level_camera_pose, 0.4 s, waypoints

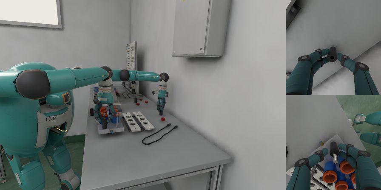R -188 296 724, -4 100 2, -96 -4 28, 25, tips 0 -22 145, 12 21 147, -12 21 147. L 148 344 1065, -2 100 -1, 47 2 88, 15, tips 0 16 145, 12 -17 146, -12 -15 146. Base. Camera 390, 1 22 98, 100 -2 0
R453574431496600502404496528025t500500500i500500500m500500500 L537586516498600499547502588015t500500500i500500500m500500500 B500500500

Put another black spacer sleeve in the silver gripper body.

R450560428497600503415496552018t500506499i500495499m500495499 L531575509497600499579502562000t500489496i500509497m500507498
